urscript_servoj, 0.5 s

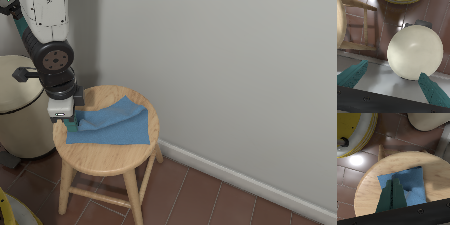R joints 7 83 -5 103 27 -8 26, 467 -186 484, -1 0 -100, 87 49 -1, 2. L joints -10 75 -7 91 -8 15 16, 591 75 578, 0 0 -100, 0 100 0, 110. Camera 175 -505 1114, 57 14 -81, 38 -92 11
servoj([0.1258, 1.4497, -0.0950, 1.8045, 0.4686, -0.1483, 0.4531]) # right
rq_move(250) # right
servoj([-0.1734, 1.3130, -0.1291, 1.5936, -0.1371, 0.2593, 0.2713]) # left
rq_move(0) # left

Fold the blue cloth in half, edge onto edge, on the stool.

servoj([0.1307, 1.4782, -0.0910, 1.7810, 0.4621, -0.1622, 0.4493]) # right
rq_move(157) # right
